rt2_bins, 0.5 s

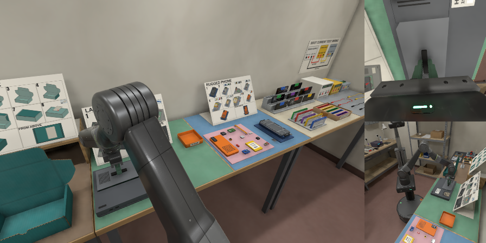R 283 550 60, 0 0 -100, -60 -80 0, 13. Base. Camera -89 43 659, 76 38 -52, 45 -89 0

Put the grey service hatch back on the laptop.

0 127 127 121 130 129 126 255 128 128 128
